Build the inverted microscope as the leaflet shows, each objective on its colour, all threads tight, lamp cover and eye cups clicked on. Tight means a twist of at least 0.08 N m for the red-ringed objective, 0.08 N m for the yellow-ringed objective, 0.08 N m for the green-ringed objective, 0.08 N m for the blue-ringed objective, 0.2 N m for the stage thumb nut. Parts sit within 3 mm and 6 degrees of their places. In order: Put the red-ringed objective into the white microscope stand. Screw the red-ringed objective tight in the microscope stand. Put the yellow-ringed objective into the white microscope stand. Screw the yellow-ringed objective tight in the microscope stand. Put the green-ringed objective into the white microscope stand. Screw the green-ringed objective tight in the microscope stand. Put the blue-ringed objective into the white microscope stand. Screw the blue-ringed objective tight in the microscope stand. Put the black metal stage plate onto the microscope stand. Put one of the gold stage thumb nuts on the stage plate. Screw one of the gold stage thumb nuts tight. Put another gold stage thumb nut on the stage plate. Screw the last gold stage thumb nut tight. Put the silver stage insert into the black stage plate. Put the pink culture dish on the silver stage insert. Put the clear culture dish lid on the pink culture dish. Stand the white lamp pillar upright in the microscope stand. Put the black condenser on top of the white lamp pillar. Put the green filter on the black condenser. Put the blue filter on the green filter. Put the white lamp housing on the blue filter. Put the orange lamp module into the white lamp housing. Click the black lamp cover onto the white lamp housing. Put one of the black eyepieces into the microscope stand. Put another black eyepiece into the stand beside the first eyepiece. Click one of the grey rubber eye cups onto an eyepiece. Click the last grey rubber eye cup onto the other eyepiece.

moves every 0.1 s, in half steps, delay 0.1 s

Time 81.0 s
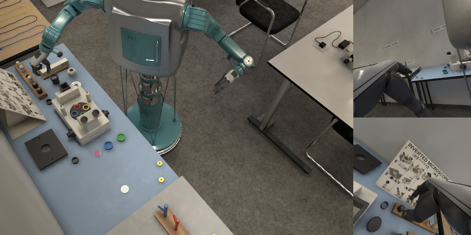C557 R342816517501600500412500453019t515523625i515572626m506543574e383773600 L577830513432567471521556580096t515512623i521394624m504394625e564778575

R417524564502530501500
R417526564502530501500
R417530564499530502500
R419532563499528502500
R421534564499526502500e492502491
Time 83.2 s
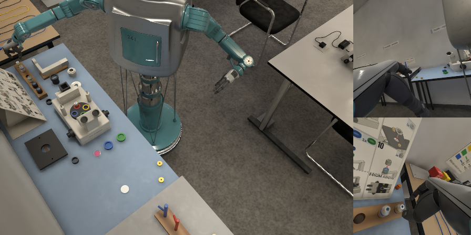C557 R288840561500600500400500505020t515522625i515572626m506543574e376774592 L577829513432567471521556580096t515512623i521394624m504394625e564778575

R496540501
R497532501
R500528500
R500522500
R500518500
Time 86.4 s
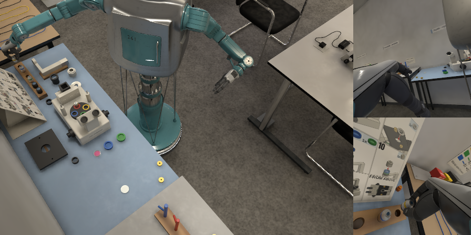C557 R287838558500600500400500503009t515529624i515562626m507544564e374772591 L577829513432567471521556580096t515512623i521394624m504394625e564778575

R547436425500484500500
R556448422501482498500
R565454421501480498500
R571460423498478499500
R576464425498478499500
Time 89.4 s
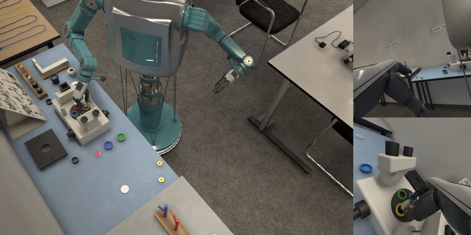C557 R402834479500600500446500416009t515529624i515562626m507545563e382790566 L577829513432567471521556580096t515512623i521394624m504394625e564778575

hold
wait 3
R501500503
R500504506
R500506506498498499500
R500506506
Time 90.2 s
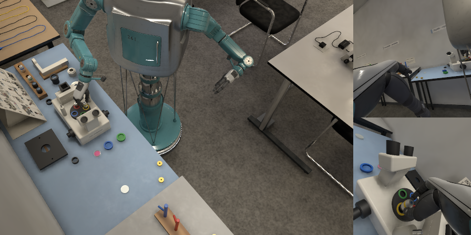C557 R402834480501600500446500416009t515529624i515562626m507545563e382789568 L577829513432567471521556580096t515512623i521394624m504394625e564778574

R502506505
R503506503t501516496i503483494
R502506501
R502506501
hold
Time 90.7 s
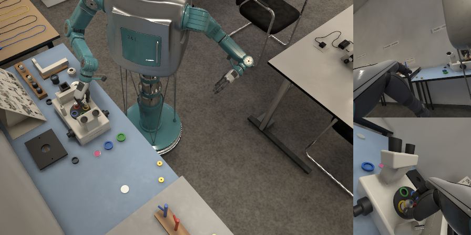C557 R402836481501600499446499416009t515529624i515562626m507545563e382789569 L577829513432567471521556580096t515512623i521394624m504394625e564778575

R500500500
hold
hold
hold
hold
hold
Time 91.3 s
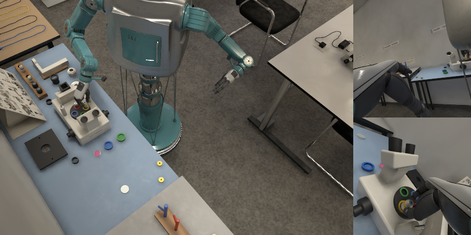C557 R402836481501600499446500416009t515529624i516562626m507545563e382789569 L577829513432567471521556580096t515512623i521394624m504394625e564778575

R500494500
R500488500
hold
hold
R500498500
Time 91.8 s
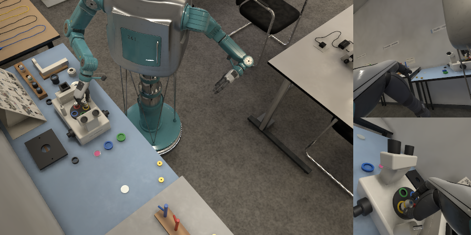C557 R402834481501600499446500416009t515529624i516562626m507545563e382789569 L577829513432567471521556580096t515512623i521394624m504394625e564778575

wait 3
R499500497
R498504495501500498500
R498506495501500496500
R499508497
R498508499
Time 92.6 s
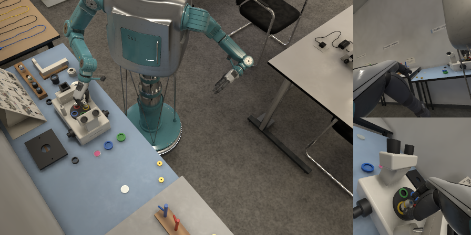C557 R402835480502600500446501416009t515529624i516562626m507545563e382789568 L577829513432567471521556580096t515512623i521394624m504394625e564778575

R500506500
R500504500
hold
R500500500
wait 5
Rt501508498i501492498
Rt500501499i500499499m500500501
Rt500495500i500505500m500500502
Rt498496500i503504500m500500503
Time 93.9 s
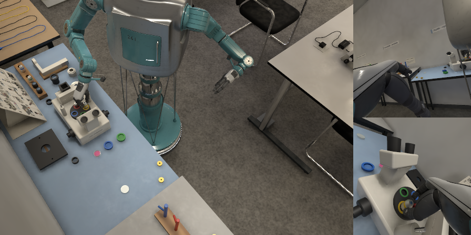C557 R402836480502600500446501416011t515528624i515562625m507545563e382789568 L577829513432567471521556580096t515512623i521394624m504394625e564778575

Rt493499500i508502500m500500503
Rt487503500i512497500m500500503
Rt486507500i512493500
Rt491508500i508492500
Rt499508500i501492499m500500501
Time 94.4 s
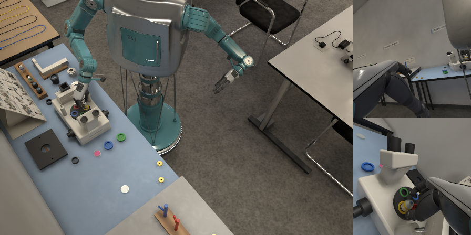C557 R402836480502600500446501416009t501529625i529561626m507545567e382789568 L577829513432567471521556580096t515512623i521394624m504394625e564778575

Rt505509499i496491498
Rt507509500i494491498m500500501
Rt507504500i495493498
Rt507503500i495494498m500500501
Rt508503499i495494497
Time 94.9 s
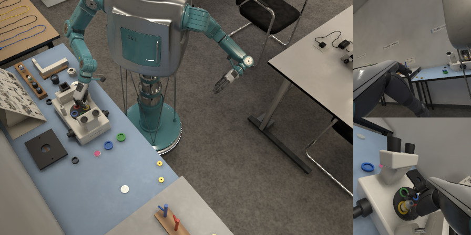C557 R402836480502600499446501416001t503535625i528557626m507545568e382789568 L577829513432567471521556580096t515512623i521394624m504394625e564778575

Rt509503499i494494497
Rt510504498i494494497
Rt510504498i493494497
Rt510506498i493493497
Rt509507498
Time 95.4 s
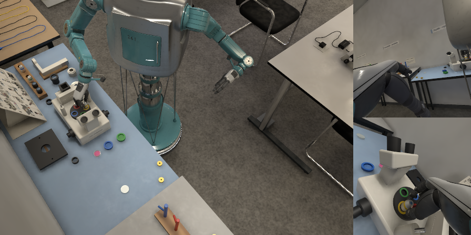C557 R402836480502600500446501416008t510529625i520561626m507545569e382789568 L577829513432567471521556580096t515512623i521394624m504394625e564778575

Rt507508498i498492498m500500501
Rt503499500i499501500
Rt502496500i499504500
Rt501496500
Rt495498500i504502500
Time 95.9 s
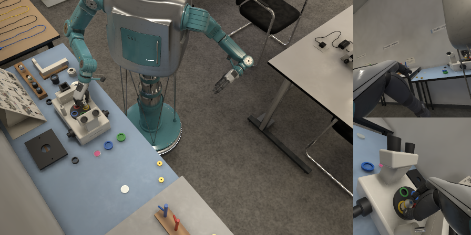C557 R402836480502600500447501415013t516526625i515564626m507545570e382789568 L577829513432567471521556580096t515512623i521394624m504394625e564778575

Rt489502500i511499500
Rt485506500i515495500
Rt488508500i511493500
Rt495508499i504492499
Rt503509499i498491498
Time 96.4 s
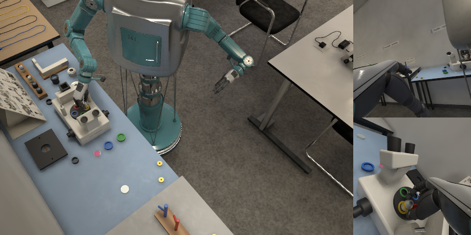C557 R402836480502600500446501416007t500530625i530560626m507545570e382789568 L577829513432567471521556580096t515512623i521394624m504394625e564778575

Rt507509499i495491498
Rt507505500
Rt507503500i495494498
Rt507503500i495494498
Rt508503499i494494497
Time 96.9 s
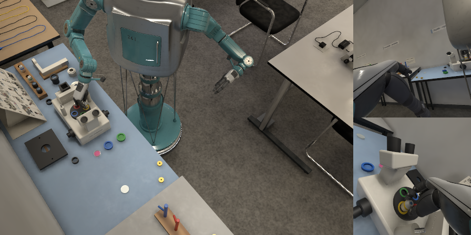C557 R402836480502600499446501416002t503534625i528558626m507545570e382789568 L577829513432567471521556580096t515512623i521394624m504394625e564778575

Rt509503499i493494497
Rt510504498i493494497
Rt511505498i494493497
Rt510507498i495493497
Ri497492498
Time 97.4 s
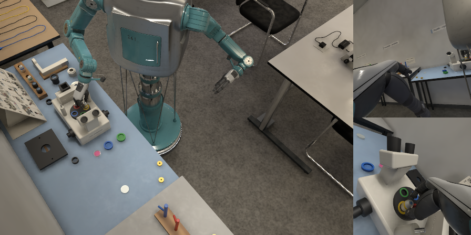C557 R402836480502600500446501416009t511529625i518562626m507545570e382789568 L577829513432567471521556580096t515512623i521394624m504394625e564778574

Rt504500500i498500500
Rt503497500i499503500
Rt503496500i500504500
Rt498497500i502503500
Rt491500500i508500500
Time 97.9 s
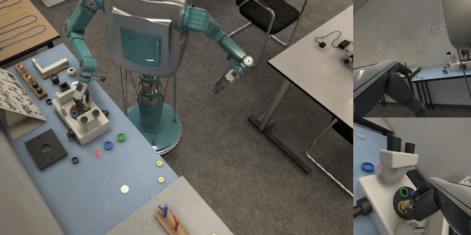C557 R402836480502600500447501415013t516526625i515564626m507545570e382789568 L577829513432567471521556580096t515512623i521394624m504394625e564778575

Rt485504500i513496500
Rt486507500i514493500
Rt492508499i507493499
Rt500509500i500492499
Rt506509499i495491498
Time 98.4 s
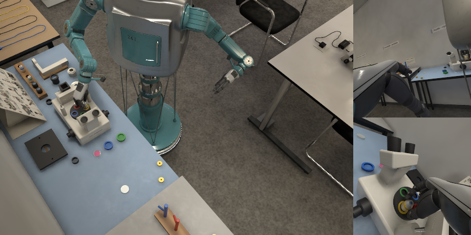C557 R402836480502600500446501416005t500532625i530559626m507545570e382789568 L577829513432567471521556580096t515512623i521394624m504394625e564778575

Rt507508499i494491498
Rt507504500i495493498
Rt507503500i495494498
Rt508503499i495494497
Rt509503499i494494497
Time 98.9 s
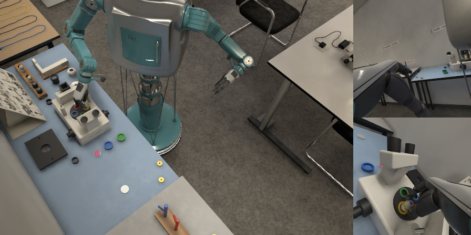C557 R402836480502600499446501416003t503534625i526558626m507545570e382789568 L577829513432567471521556580096t515512623i521394624m504394625e564778575

Rt510504498i494494497
Rt510505498i494494497
Rt510506498i495493497
Ri496492498
Rt507508498i498492498
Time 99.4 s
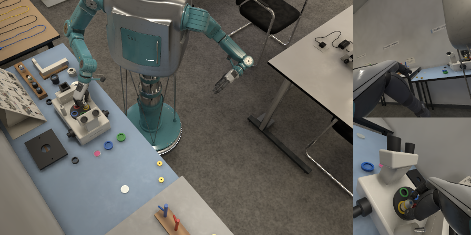C557 R402836480502600500446501416009t512529625i517562626m507545570e382789568 L577829513432567471521556580096t515512623i521394624m504394625e564778575

Rt503498500i498502500
Rt502496500i499504500
Rt500496500i500504500
Rt494498500i506502500
Rt488502500i512498500
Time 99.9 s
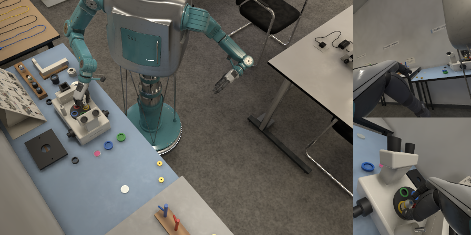C557 R402836480502600500447501415015t515525625i515565626m507545570e382789568 L577829513432567471521556580096t515512623i521394624m504394625e564778575

Rt485506500i514494500
Rt489508500i510493500
Rt497509500i503492499
Rt504510499i497491498
Rt507509499i494491498
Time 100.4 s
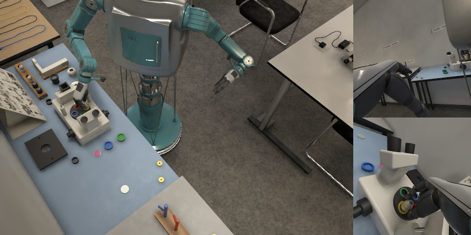C557 R402836480502600500446501416005t500531625i530559626m507545570e382789568 L577829513432567471521556580096t515512623i521394624m504394625e564778575

Rt507505500i495493498
Rt507503500i495494498
Rt508503499i495494497
Rt508503499i494494497
Rt509504498i494494497
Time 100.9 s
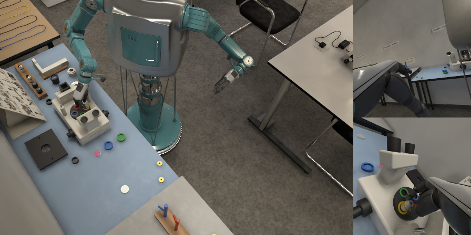C557 R402836480502600499446501416004t505533625i526559626m507545570e382789568 L577829513432567471521556580096t515512623i521394624m504394625e564778574

Rt510505498i494494497
Rt510506498i494493497
Rt509507498i495492497
Rt507508498i497492498
Rt504499500i498501500
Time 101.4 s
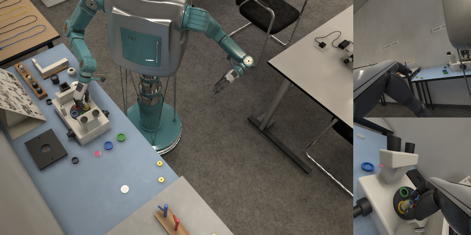C557 R402836480502600500446501416009t513529625i516562625m507545570e382789568 L577829513432567471521556580096t515512623i521394624m504394625e564778575

Rt502496500i499504500
hold
Rt496497500i503503500
Rt490501500i510499500
Rt485505500i514495500
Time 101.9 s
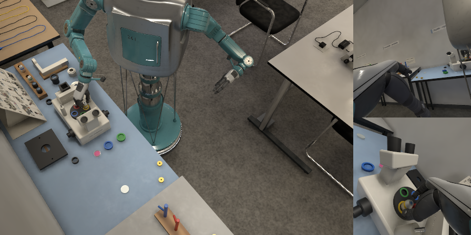C557 R402836480502600500447501416015t515525625i516565626m507545570e382789568 L577829513432567471521556580096t515512623i521394624m504394625e564778575

Rt487508500i513493500
Rt494508499i506493499
Rt502509499i499492498
Rt507509499i495491498
Rt507505500i494492499
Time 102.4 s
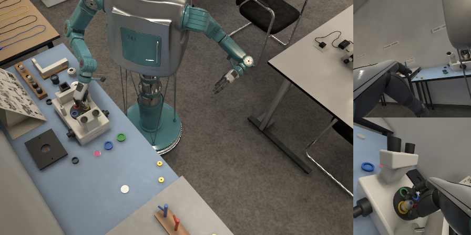C557 R402836480502600500446501416001t502535624i530557625m507545570e382789568 L577829513432567471521556580096t515512623i521394624m504394625e564778575

Rt507504500i495493499
Rt507503500i495494498
Rt508503499i495494497
Rt509504499i494495497
Rt510504498i493494497
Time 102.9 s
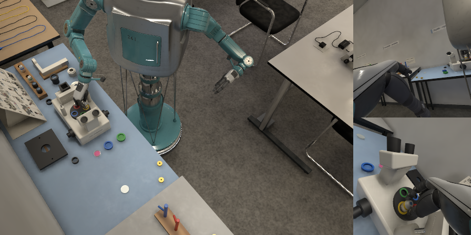C557 R402836480502600499446501416004t505533625i526559626m507545570e382789568 L577829513432567471521556580096t515512623i521394624m504394625e564778574

Rt510505498i493494497
Rt510506498i494493497
Rt509508498
Rt505500500i498500500
Rt503498500i499502500
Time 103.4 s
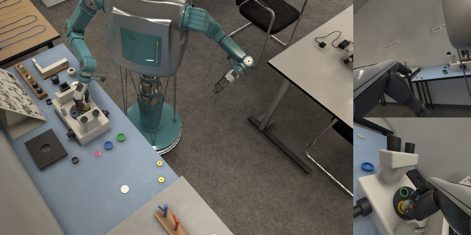C557 R401836480502600500446501416009t514529625i516562625m507545570e382789568 L577829513432567471521556580096t515512623i521394624m504394625e564778575

Rt502496500i499504500
Rt499497500i501503500
Rt493499500i507501500
Rt487503500i513497500
Rt485507500i514493500
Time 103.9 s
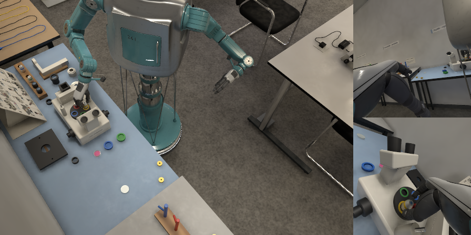C557 R402836480502600500447501416015t512525625i519565626m507545570e382789568 L577829513432567471521556580096t515512623i521394624m504394625e564778575

Rt490508500i508492500
Rt498509500i501492499
Rt506509499i496491498
Rt508509499i495491498
Rt507504499i495493498
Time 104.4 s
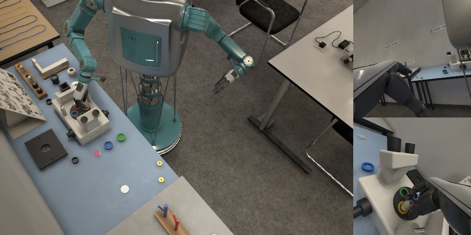C557 R402836480502600500446501416001t502535625i529557626m507545570e382789568 L577829513432567471521556580096t515512623i521394624m504394625e564778575

Rt506502500i495494498
Rt507501499i495495497
Rt508502499i494495497
Rt509502499i494495497
Rt509503499i493494498
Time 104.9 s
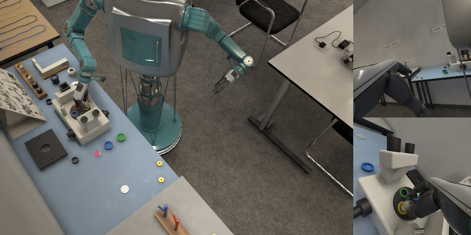C557 R402836480502600499446501416003t506534624i525559626m507545570e382789568 L577829513432567471521556580096t515512623i521394624m504394625e564778574

Rt509505498i494493497
Rt509506498
Ri498492498
Rt504499500i498501500
Rt503496500i499504500
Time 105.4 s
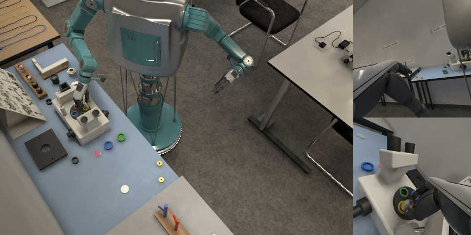C557 R402836480502600500446501416010t514529625i516562626m507545570e382789568 L577829513432567471521556580096t515512623i521394624m504394625e564778575

Rt501496500
Rt495498500i504502500
Rt488501500i510499500
Rt485506500i514495500
Rt488508500i511493500
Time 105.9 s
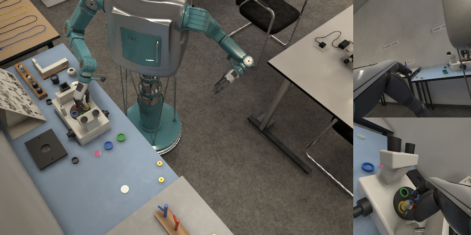C557 R402836480502600500447501416014t508525625i522565626m507545570e382789568 L577829513432567471521556580096t515512623i521394624m504394625e564778575

Rt496508499i505492499
Rt503509499i498491498
Rt507509499i495491498
Rt507505500
Rt507503500i495494498
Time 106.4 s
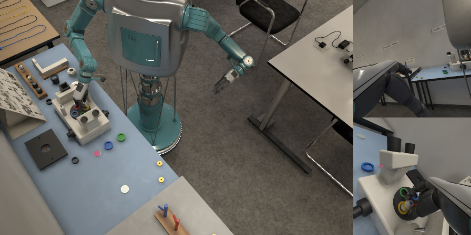C557 R402836480502600500446501416001t502535624i529557626m507545570e382789568 L577829513432567471521556580096t515512623i521394624m504394625e564778575

Rt507503500i495494498
Rt508503499i494494497
Rt509504499i494494497
Rt510504498i493494497
Rt510505498i493493497
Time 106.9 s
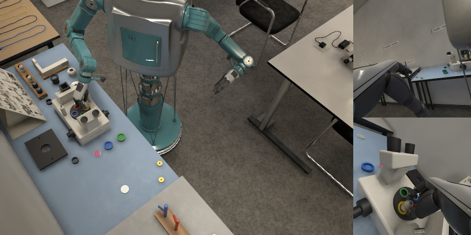C557 R402836480502600499447501416005t506532625i524560626m507545570e382789568 L577829513432567471521556580096t515512623i521394624m504394625e564778575

Rt510507498
Rt508508498i497492498
Rt504500500i498500500
Rt503497500i499503500
Rt502496500i500504500
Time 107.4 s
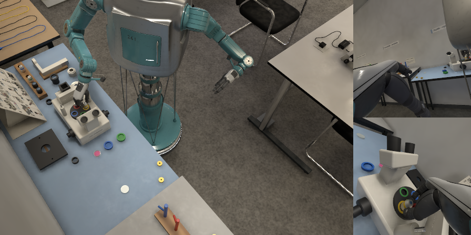C557 R402836480502600500446501416010t515528625i515563626m507545570e382789568 L577829513432567471521556580096t515512623i521394624m504394625e564778575

Rt498497500i502503500
Rt491500500i508500500
Rt485504500i513496500
Rt485507500i513493500
Rt492508499i508493499
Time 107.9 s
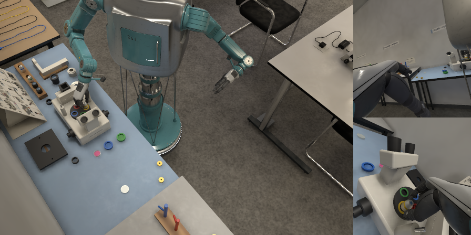C557 R402836480502600500447501416012t505527625i525563626m507545570e382789568 L577829513432567471521556580096t515512623i521394624m504394625e564778575

Rt500509499i500492498
Rt506509499i495491498
Rt507508500i494491498
Rt507504500i495493498
Rt507503500i495494498
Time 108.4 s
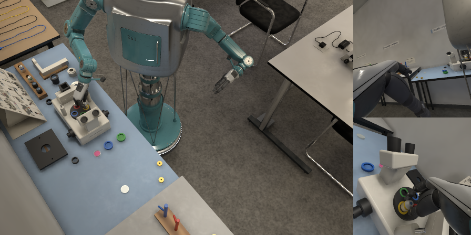C557 R402836480502600499446501416001t502535624i528557626m507545570e382789568 L577829513432567471521556580096t515512623i521394624m504394625e564778575

Rt508503499
Rt509503499i494494497
Rt510504499i494494497
Rt510505498i493494497
Rt510506498i494493497
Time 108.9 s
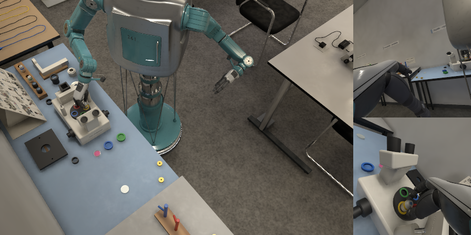C557 R402836480502600499446501416007t508531625i522561626m507545570e382789568 L577829513432567471521556580096t515512623i521394624m504394625e564778574

Rt509507498
Rt508508498
Rt504498500i499502500
Rt503496500i499504500
Rt500496500i500504500
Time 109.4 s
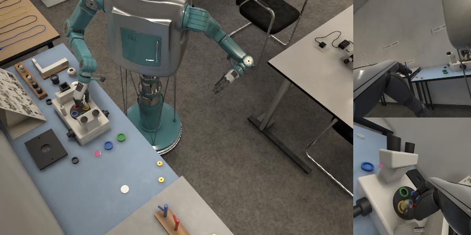C557 R401836481502600500446501416011t515528625i516563626m507545570e382789568 L577829513432567471521556580096t515512623i521394624m504394625e564778575

R501500498t494498500i505502500
Rt487502500i511498500
Rt485506500i514494500
Rt489508500i510492500
Rt497509499i503492499
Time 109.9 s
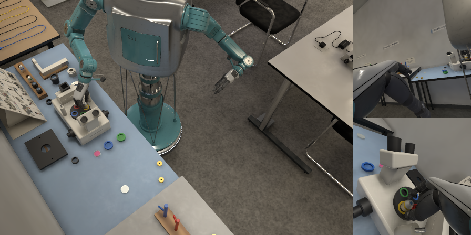C557 R402836480502600500447501416010t502528625i528562626m507545570e382789568 L577829513432567471521556580096t515512623i521394624m504394625e564778575

Rt504509499i497491498
Rt508509499i495491498
Rt507504500i495493498
hold
Rt507502500i495495498
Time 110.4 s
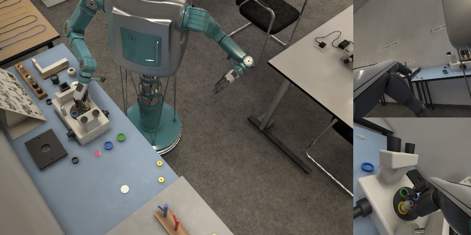C557 R402836480502600499446501416000t504536625i528557626m507545570e382789568 L577829513432567471521556580096t515512623i521394624m504394625e564778574

Rt508502499i494495497
Rt509503499i493495497
Rt510504498i494494497
Rt510505498i494493497
Rt510507498i496493498
